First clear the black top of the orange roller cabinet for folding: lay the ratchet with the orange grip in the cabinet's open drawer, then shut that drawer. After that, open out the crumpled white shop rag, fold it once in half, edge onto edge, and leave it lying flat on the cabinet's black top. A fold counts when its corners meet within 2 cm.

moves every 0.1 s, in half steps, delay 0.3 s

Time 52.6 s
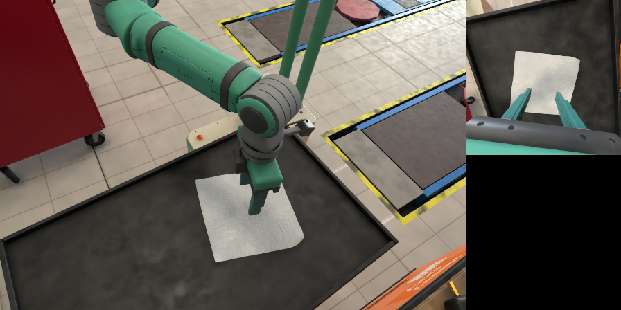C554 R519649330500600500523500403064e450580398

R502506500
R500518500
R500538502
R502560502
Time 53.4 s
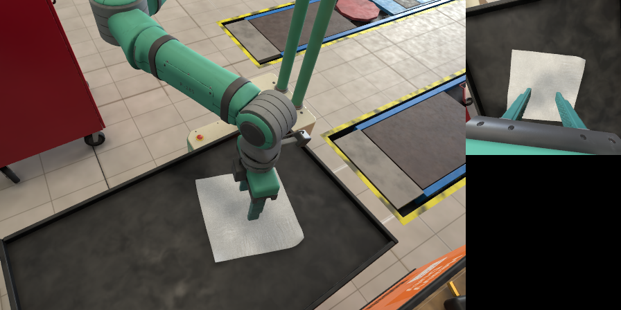C554 R519661331500600500522500403064e450587398

R496512500
R492504499
R494502499
R496502500
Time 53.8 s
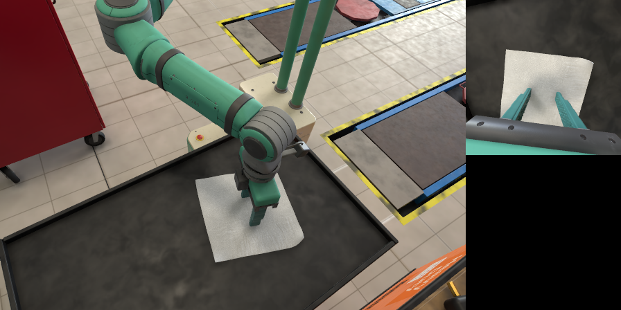C554 R521667331500600500523500403064e451590398

R498502500500500500495
hold
R500502500500500500495
hold
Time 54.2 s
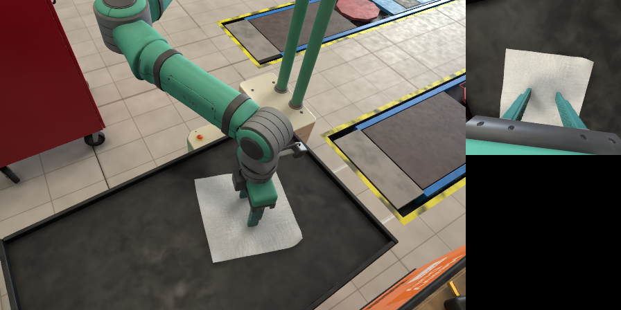C554 R520667331500600500523500403059e451590399

R504502502500500500495
hold
R504502500500500500495
hold
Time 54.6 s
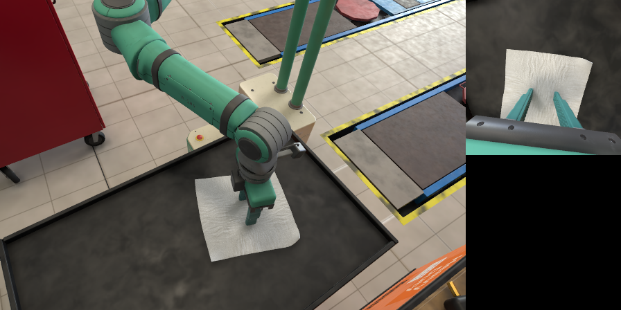C554 R519667331500600500522500403049e450590398

R502502500500500500495
hold
R500502502500500500495
R502502502
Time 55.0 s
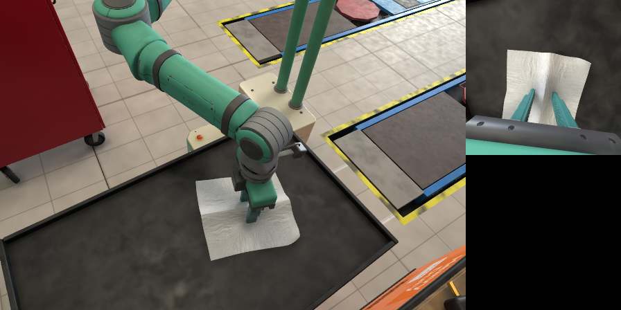C554 R519667331500600500522500403039e450590398

R502502500500500500495
R504502500
R502502500500500500495
R498502500
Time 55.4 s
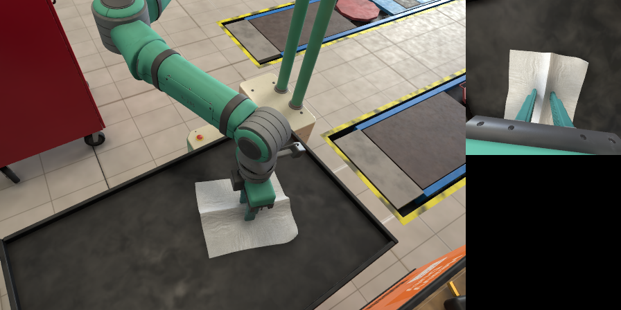C554 R520667331500600500522500403029e451590399

R494502499500500500495
R494502499
R496502500500500500495
hold
